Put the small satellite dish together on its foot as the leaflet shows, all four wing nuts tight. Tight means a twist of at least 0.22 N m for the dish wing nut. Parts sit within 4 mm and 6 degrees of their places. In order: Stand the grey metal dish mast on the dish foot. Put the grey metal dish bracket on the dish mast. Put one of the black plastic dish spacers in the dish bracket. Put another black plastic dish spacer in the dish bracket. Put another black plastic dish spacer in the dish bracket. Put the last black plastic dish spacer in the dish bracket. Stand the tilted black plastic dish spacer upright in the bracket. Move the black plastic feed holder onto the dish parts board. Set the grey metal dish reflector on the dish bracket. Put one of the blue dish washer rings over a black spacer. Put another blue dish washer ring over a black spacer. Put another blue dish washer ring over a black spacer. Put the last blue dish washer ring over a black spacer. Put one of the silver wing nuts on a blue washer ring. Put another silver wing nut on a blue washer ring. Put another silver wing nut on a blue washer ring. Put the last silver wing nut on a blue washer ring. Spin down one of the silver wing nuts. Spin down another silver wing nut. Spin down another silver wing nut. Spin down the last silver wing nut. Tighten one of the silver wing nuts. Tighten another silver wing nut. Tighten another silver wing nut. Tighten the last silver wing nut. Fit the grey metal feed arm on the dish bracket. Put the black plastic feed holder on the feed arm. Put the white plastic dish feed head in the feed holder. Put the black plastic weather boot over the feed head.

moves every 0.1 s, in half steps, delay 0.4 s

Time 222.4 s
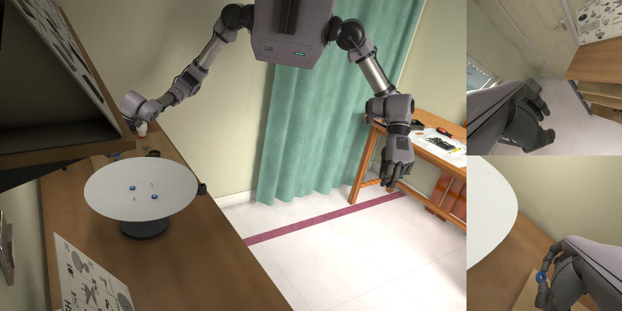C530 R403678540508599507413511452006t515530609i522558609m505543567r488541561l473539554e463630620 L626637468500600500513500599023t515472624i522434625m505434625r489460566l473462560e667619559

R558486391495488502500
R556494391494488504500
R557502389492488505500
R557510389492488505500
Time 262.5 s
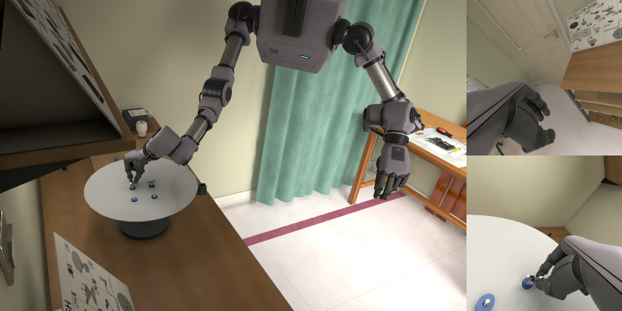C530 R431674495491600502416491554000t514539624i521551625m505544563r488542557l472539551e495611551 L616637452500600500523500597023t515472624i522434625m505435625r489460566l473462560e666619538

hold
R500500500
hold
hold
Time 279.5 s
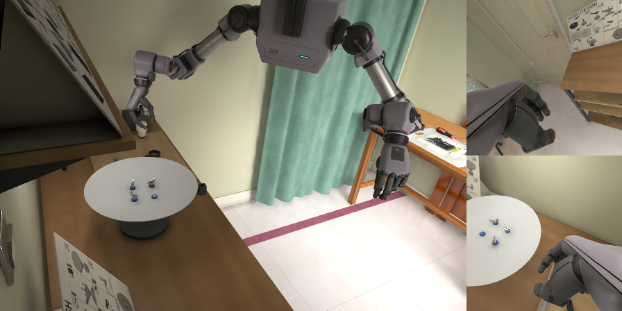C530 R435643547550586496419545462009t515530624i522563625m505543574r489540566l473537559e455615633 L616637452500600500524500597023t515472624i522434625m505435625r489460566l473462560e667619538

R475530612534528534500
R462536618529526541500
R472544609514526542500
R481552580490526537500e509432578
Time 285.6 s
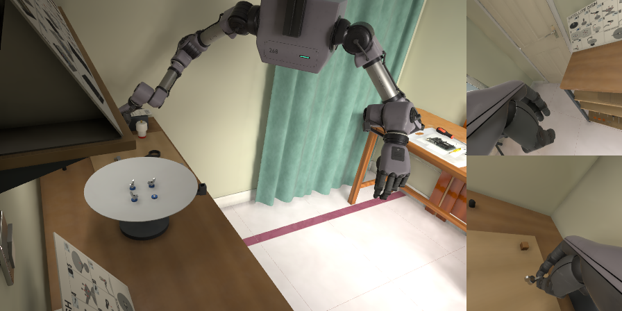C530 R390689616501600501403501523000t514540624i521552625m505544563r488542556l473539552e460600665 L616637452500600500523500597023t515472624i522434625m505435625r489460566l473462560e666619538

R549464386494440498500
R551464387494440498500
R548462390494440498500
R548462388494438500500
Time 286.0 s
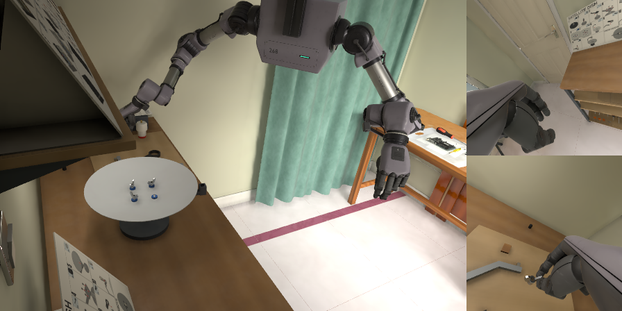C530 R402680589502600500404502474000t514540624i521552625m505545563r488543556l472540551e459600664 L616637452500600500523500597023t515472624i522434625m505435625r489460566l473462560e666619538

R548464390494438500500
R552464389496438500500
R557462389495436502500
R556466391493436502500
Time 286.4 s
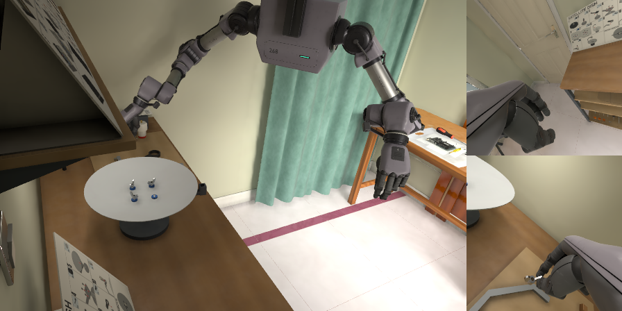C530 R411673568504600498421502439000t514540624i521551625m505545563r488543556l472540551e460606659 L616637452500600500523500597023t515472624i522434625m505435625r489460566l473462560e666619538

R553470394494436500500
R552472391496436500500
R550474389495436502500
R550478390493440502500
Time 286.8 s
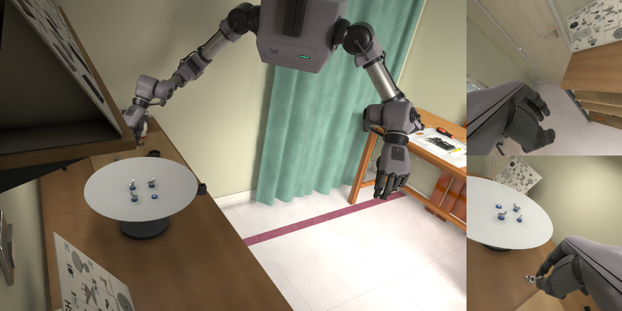C530 R424665541504600496462498407000t514540624i521551625m505545563r488543556l472540551e465622639 L616637452500600500523500597023t515472624i522434625m505435625r489460566l473462560e666619538

R549482392493442502500
R539486414495452502500
R526488441497466501500
R513494471498482499500
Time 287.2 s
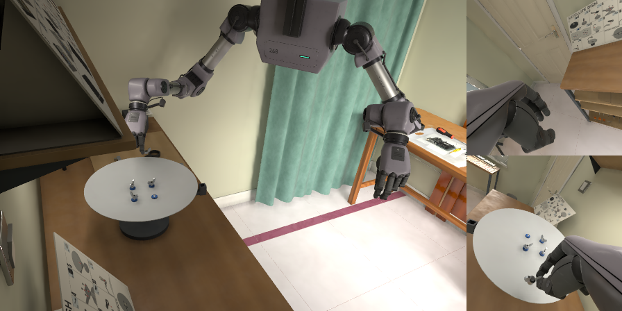C530 R433660520505600494503494400000t514540624i521551625m505545563r488543556l472540551e468628619 L616637452500600500523500597023t515472624i522434625m505435625r489460566l473462560e666619538

R504498491
R500500500500500500500
R500500500
hold
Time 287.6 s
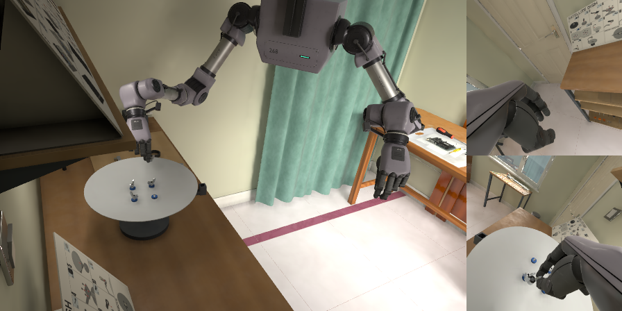C530 R441657503506600493534491406000t514540624i521551625m505545563r488543556l472540551e472628594 L616637452500600500523500597023t515472624i522434625m505435625r489460566l473462560e666619538

B499494508
B498484522
B496472539
B495462553
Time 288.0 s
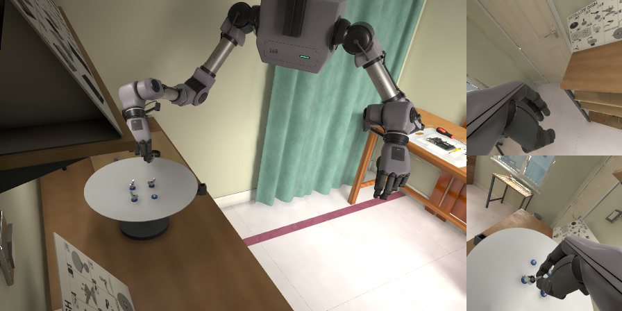C530 R441657503506600493534491407000t514540624i521551625m505545563r488543556l472540551e472628592 L616637452500600500523500597023t515472624i522434625m505435625r489460566l473462560e666619538

B495455562
Rt504508498l500501499 B495451569
B495451569
B496455563
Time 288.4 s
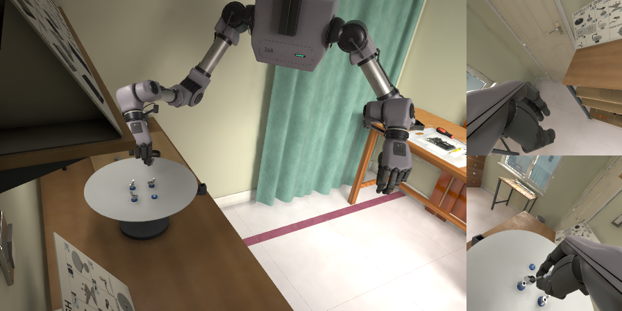C530 R442657497507600493542491410000t514540624i521551625m505545563r488543556l472540551e467628590 L621637460500600500516500599023t515472624i522434625m505435625r489460566l473462560e665619547

B496462554
B497471542
B498482525
hold
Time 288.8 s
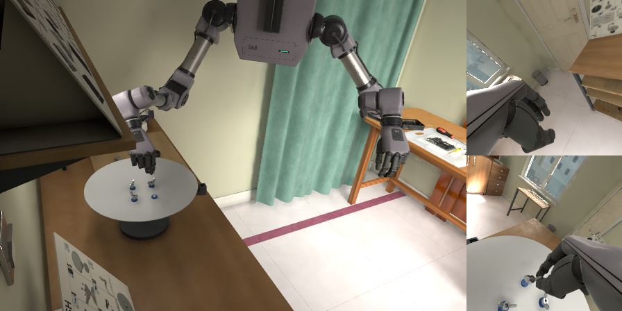C530 R447657484508600495559491420000t515540624i521551625m505545563r488543556l472540550e454628580 L630637484500600500495500600023t515472624i522434625m505435625r489460566l473462560e656619577

hold
hold
hold
hold
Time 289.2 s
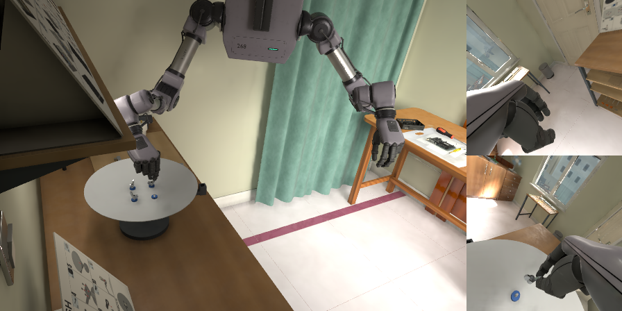C530 R450657477509600496567491427000t515539624i521551625m505545563r488543556l472540550e446628571 L632637496500600500485500599023t515472624i522434625m505435625r489460566l473462560e646619595

hold
R500530500
R502558501
R503564503
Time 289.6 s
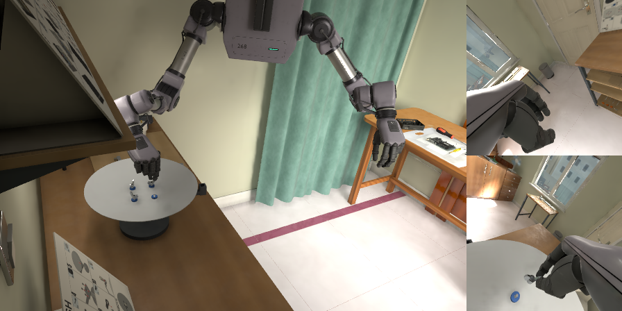C530 R451657477509600496567491426000t515539624i521551625m505545563r488543556l472540550e446628572 L632637496500600500485500599023t515472624i522434625m505435625r489460566l473462560e646619595

R503548503
R501528503
hold
hold
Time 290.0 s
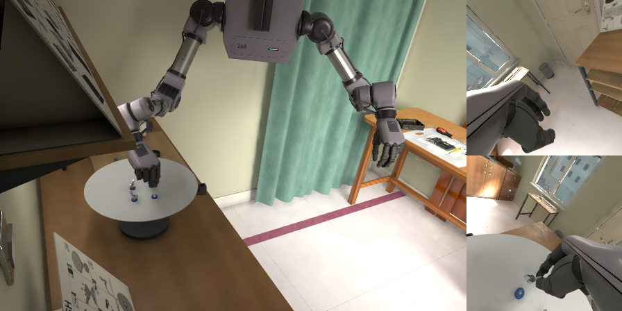C530 R451666477509600496567491426000t515539624i521551625m505545563r488543556l472540550e448629572 L633637496500600500485500599023t515472624i522434625m505435625r489460566l473462560e646619595

hold
hold
R499500502
R496504500
R492506499
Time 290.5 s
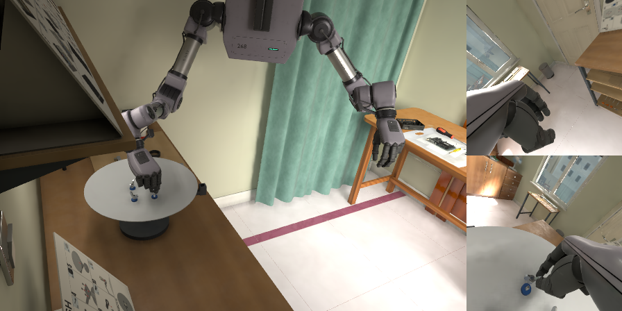C530 R451670477509600496567491426000t515539624i521551625m505545563r488543556l472540550e448629573 L632637496500600500485500599023t515472624i522434625m505435625r489460566l473462560e646619595

R492504499
R492504499
R494506500
R496508500
R498508499
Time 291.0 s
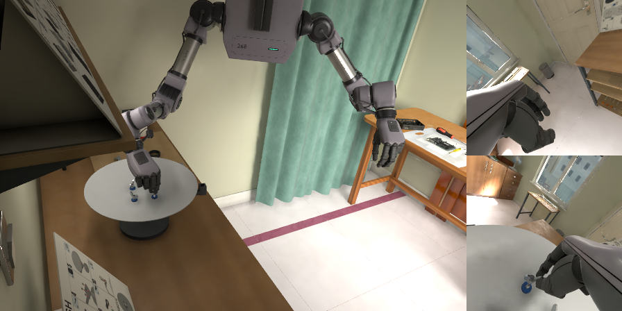C530 R450671477509600496567491426000t515539624i521551625m505545563r488543556l472540550e448629573 L632637496500600500485500599023t515472624i522434625m505435625r489460566l473462560e646619595

R500506500
R501506496
R501508496t502509497i499492497
R501506498
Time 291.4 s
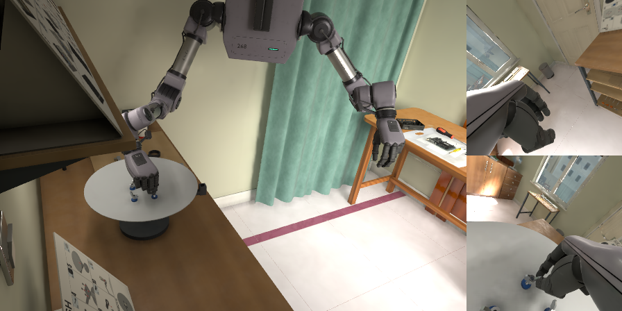C530 R449672477509600496567491426000t515539624i521551625m505545563r488543556l472540550e447629573 L632637496500600500485500599023t515472624i522434625m505435625r489460566l473462560e646619595

R499504502
hold
R500502500
hold
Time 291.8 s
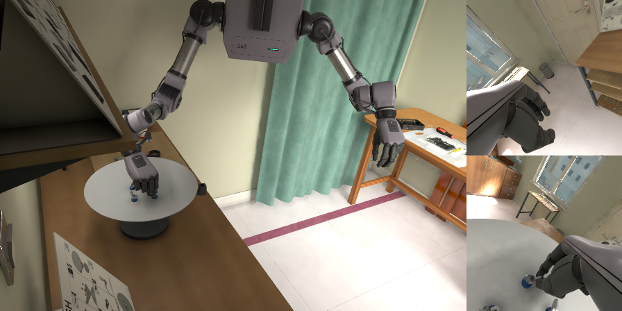C530 R449673477509600496567491426000t515540624i521552625m505545563r488543556l472540550e448629572 L632637496500600500485500599023t515472624i522434625m505435625r489460566l473462560e646619595

R500500500
hold
hold
hold
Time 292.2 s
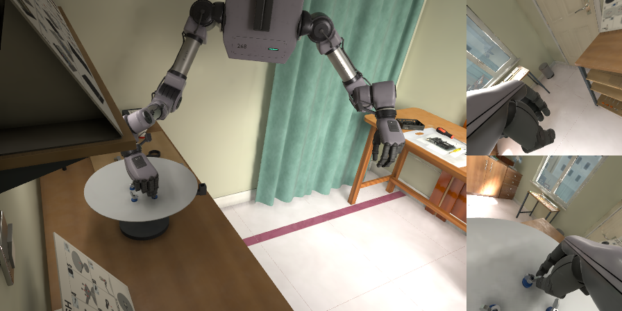C530 R449674477509600496567491426000t515540624i521552626m505545563r488543556l472540550e448629572 L632637496500600500485500599023t515472624i522434625m505435625r489460566l473462560e646619595

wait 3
R502500501497500501500
R502500501492500504500
R501500503490500505500
R501500503490500505500
R502502501494500504500
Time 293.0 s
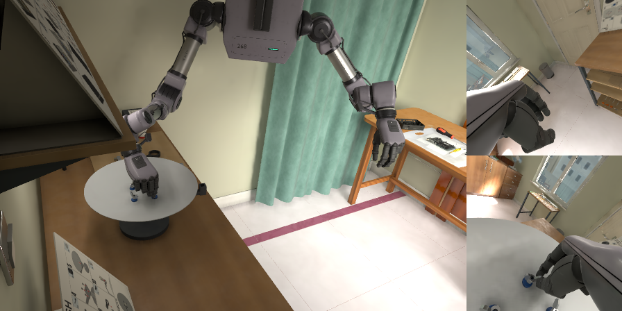C530 R449674477508600495567491426000t515540624i521552626m505545563r488543556l472540550e448629573 L632637496500600500485500599023t515472624i522434625m505435625r489460566l473462560e646619595

hold
hold
R500504500
hold
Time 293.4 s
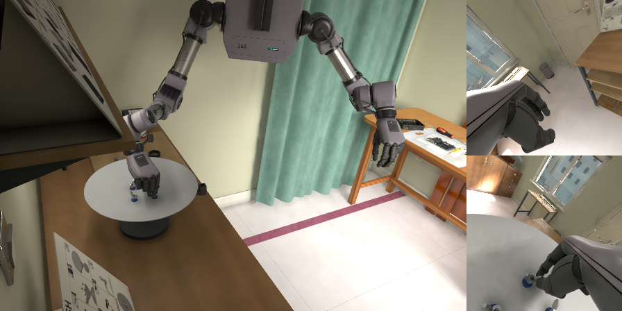C530 R449674477505599489568488427000t515540624i521552626m505545563r488543556l472540550e448631576 L632637496500600500485500599023t515472624i522434625m505435625r489460566l473462560e646619595

R500500500
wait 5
Rt502506498i499494498
Rt501501500i500499500
Rt500499500i500501500
hold
Rt500499500i500501500
Rt500499500i500501500
Rt500496500i500504500
Rt501492500i501508500m500499504r500498504l500498503
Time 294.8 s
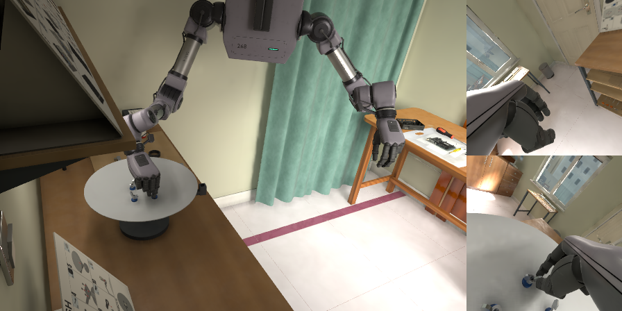C530 R449674477505599489568489427000t515538624i521553626m505545563r488543556l472540550e449631576 L632637496500600500485500599023t515472624i522434625m505435625r489460566l473462560e646619595

Ri501509500m500498507r500497506l501497505
Rt500495500m500498507r500497506l501498506
Rm500500506r500499506l500499505
Rm500501505l500500504
R500494500t500499500r500500503
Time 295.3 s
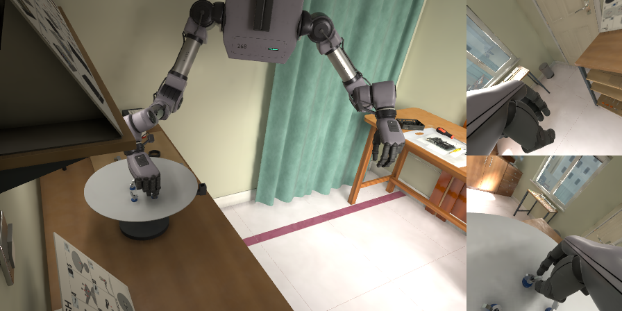C530 R449674477505599489568489427003t515533624i521559626m505544565r488542558l472539552e449631576 L632637496500600500485500599023t515472624i522434625m505435625r489460566l473462560e646619595

R502474501t500498500i500501500
R507460498497502497500r500500501l500500501
R521460491489508485500t500495500i500505500
R532472484485512477500t500499500i500502500
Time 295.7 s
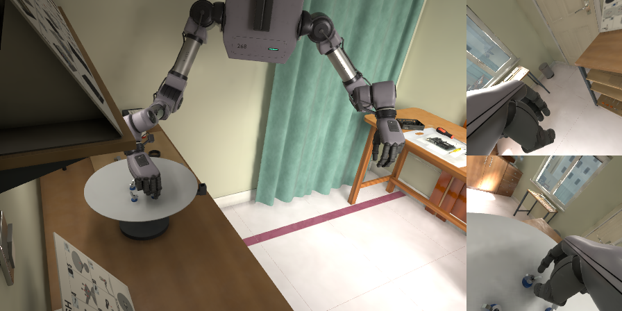C530 R449674477505599489568489427008t515530624i522563626m505543573r489540565l473538558e449631576 L632637496500600500485500599023t515472624i522434625m505435625r489460566l473462560e646619595

R529486485486510480500t500496500i500504500
R522496487488508487500t500494500i500506500
R513500494494504493500t500491500i501509500
Rt500489500i501510500
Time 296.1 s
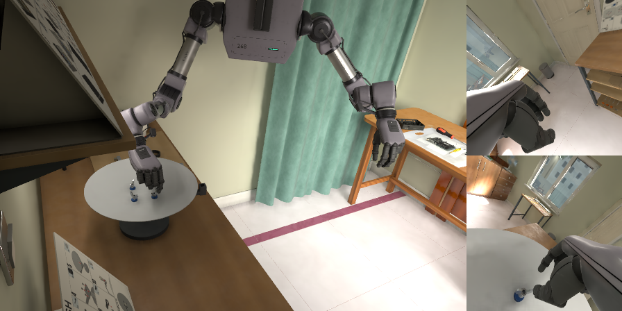C530 R453666475511598483564480425013t515527624i522566626m505544574r489540566l473538559e447631578 L632637496500600500485500599023t515472624i522434625m505435625r489460566l473462560e646619595

Rt500489500i501511500
Rt500488500i501511500
Rt500488500i501511500
Rt500488500i501511500
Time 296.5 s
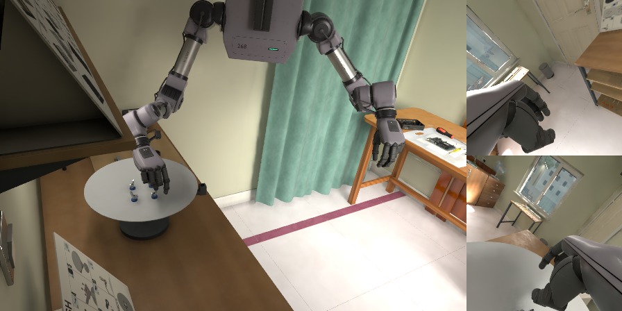C530 R457665473518596476558470424024t515520624i523574626m505544574r489540566l473538559e449632580 L632637496500600500485500599023t515472624i522434625m505435625r489460566l473462560e646619595

Rt500489500i501511500
Rt500489500i501511500
Rt500489499i501510499
Rt501492498i501507498
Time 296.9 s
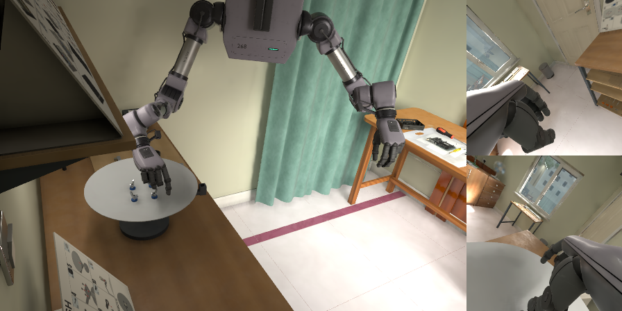C530 R457665473518596476558470424045t515505625i524588626m505544574r489540566l473538559e449632580 L632637496500600500485500599023t515472624i522434625m505435625r489460566l473462560e646619595

hold
Rt500498499
hold
hold
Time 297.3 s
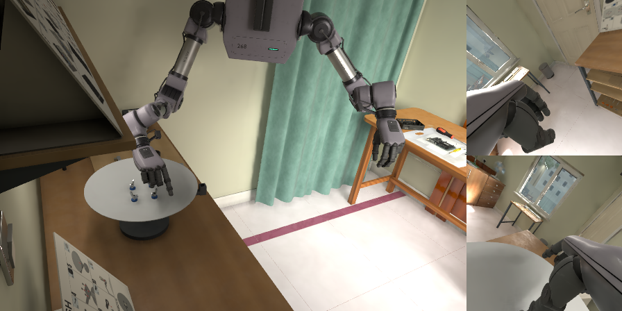C530 R457665473518596476558470424067t515491624i526602626m505544574r489540566l473538559e449632580 L632637496500600500485500599023t515472624i522434625m505435625r489460566l473462560e646619595

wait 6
R498508499
R496516500
R497518501
R499516502
R513508505
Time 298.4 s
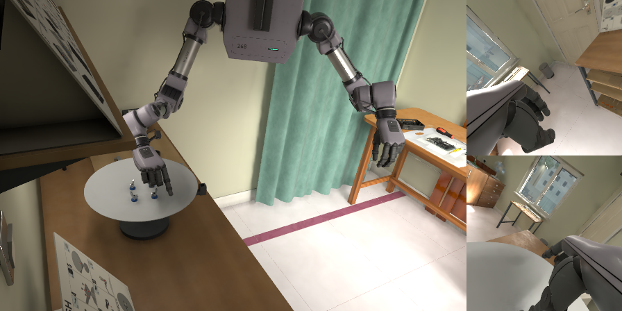C530 R457665473518596476558470424069t515488623i525600626m505544574r489540566l473538559e449632580 L632637496500600500485500599023t515472624i522434625m505435625r489460566l473462560e646619595

R527502508
R538500495
R537500475
R524500460t503502501
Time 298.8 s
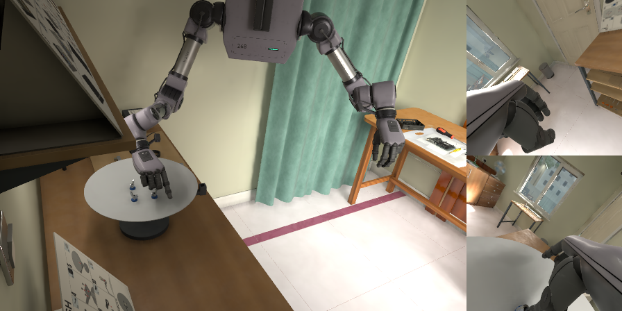C530 R456668473518596477558470424069t515488623i525600626m505544574r489540566l473538559e449633580 L632637496500600500485500599023t515472624i522434625m505435625r489460566l473462560e646619595

R502500454t503504502
R477498464t501505502
R461496479t498506502
R453498506t496505501
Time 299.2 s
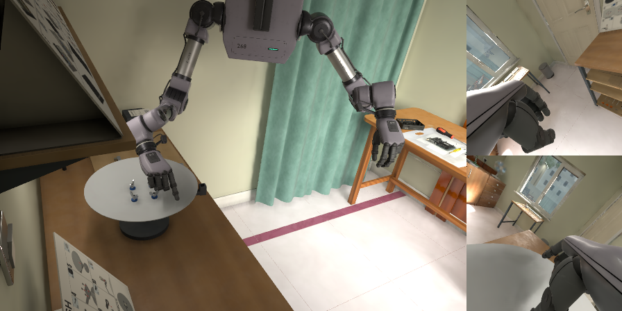C530 R463669472518596477558471424073t513484621i525600626m505544574r489540566l473538559e455634579 L632637496500600500485500599023t515472624i522434625m505435625r489460566l473462560e646619595

R455500528t495501500
R472502547
R492502550t497494498
R516504538t499492497
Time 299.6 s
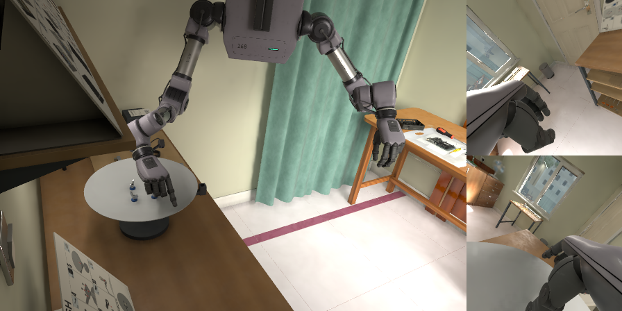C530 R460669465518596477558470424068t519489624i525600626m505544574r489540566l473538559e454631572 L633637496500600500485500599023t515472624i522434625m505435625r489460566l473462560e646619595

R535504522t501492497
R546502496
R544500474t502499500
R527498457t501501501
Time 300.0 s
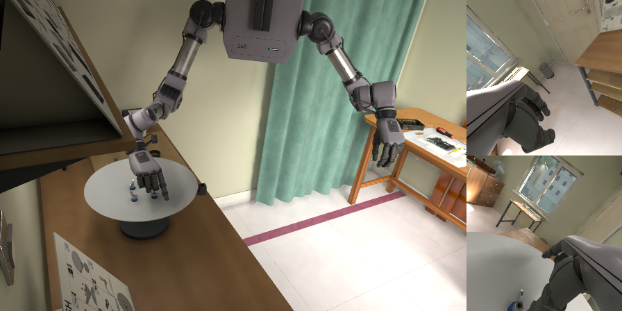C530 R454668473518595476558470424063t513494624i525600626m505544574r489540566l473538559e447632580 L632637496500600500485500599023t515472624i522434625m505435625r489460566l473462560e646619595

R507500453
R482498461t501502501
R464498476
R454498498t497503501
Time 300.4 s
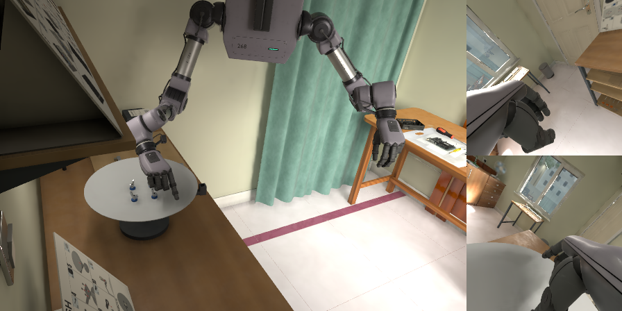C530 R463669473518595476558470424071t514486622i525600626m505544574r489540566l473538559e454634580 L633637496500600500485500599023t515472624i522434625m505435625r489460566l473462560e646619595

R452500518
R467502541500500500500t497498499
R487502551t497495498
R513502545
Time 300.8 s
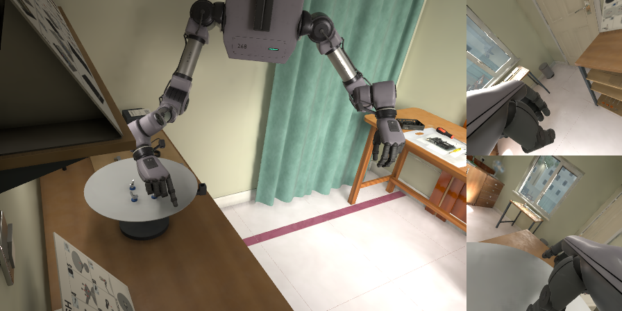C530 R459669465518595476558470424068t517489623i525600626m505544574r489540566l473538559e452630571 L633637496500600500485500599023t515472624i522434625m505435625r489460566l473462560e646619595

R534502530t502495499
R544502504t502499500
R542500479
R529498462
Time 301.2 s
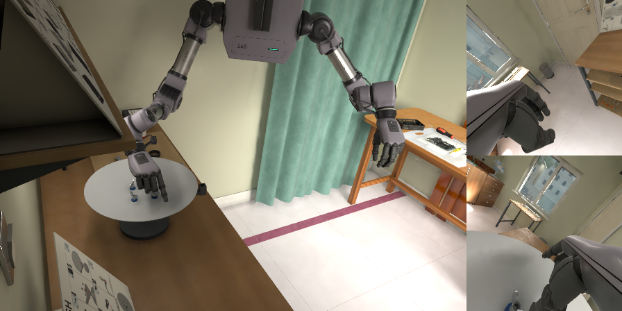C530 R454669471518595476558470424066t512491624i525601626m505544574r489540566l473538559e448631578 L632637496500600500485500599023t515472624i522434625m505435625r489460566l473462560e646619595

R513498454
R489498460
R471498470t499505502
R456500492t497505502
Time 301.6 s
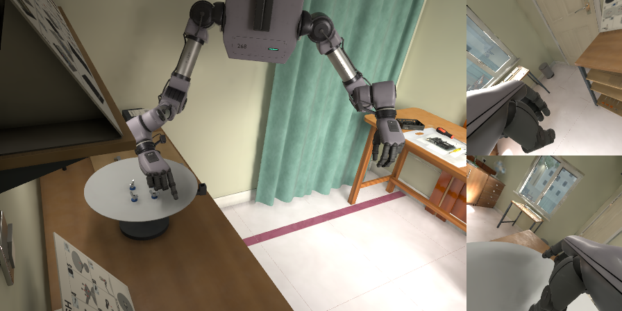C530 R463669472518595476558470424070t515487623i525601626m505544574r489540566l473538559e455634578 L632637496500600500485500599023t515472624i522434625m505435625r489460566l473462560e646619595

R450500513t495503501
R463504535
R480504548t496496499
R504504546t499495498
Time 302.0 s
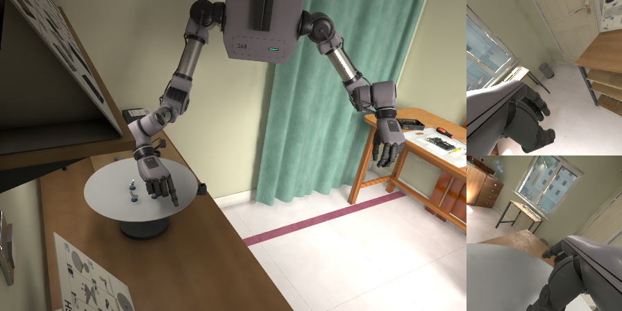C530 R460669465519595476558470424069t518489623i525601626m505544574r489540566l473538559e453630572 L633637496500600500485500599023t515472624i522434625m505435625r489460566l473462560e646619595

R525504535t501493498
R541502511t503495499
R545498487
R537498465t501501501
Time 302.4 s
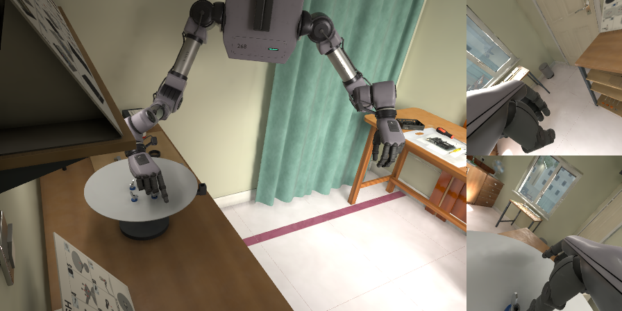C530 R454669471518595476558470424064t513493625i525601626m505544574r489540566l473538559e448631578 L632637496500600500485500599023t515472624i522434625m505435625r489460566l473462560e646619595

R521500456
R497498456
R475498463
R460498481
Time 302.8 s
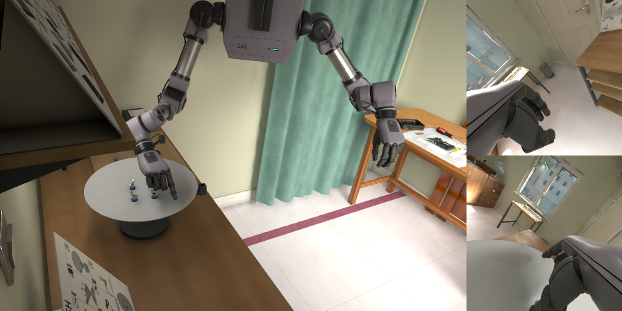C530 R461669474518595476558470424071t514486622i525601626m505544574r489540566l473538559e453634581 L632637496500600500485500599023t515472624i522434625m505435625r489460566l473462560e646619595

R453498506t497502501
R460502532
R474504548t497497499
R496504550t497494498
